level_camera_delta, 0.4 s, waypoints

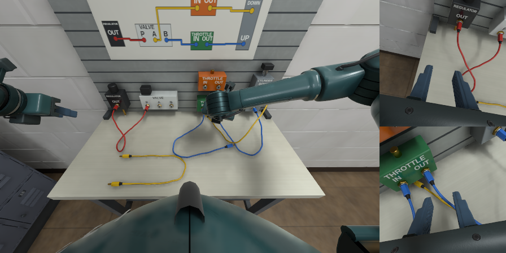R 127 349 426, 24 71 66, 94 -1 -33, 34. L -395 254 314, -2 78 63, 100 1 1, 34. Base. Head 0 45. Camera 455, 0 70 71, 100 0 0

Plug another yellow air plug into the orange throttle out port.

R473543501500505500500 L500500500 B500500500
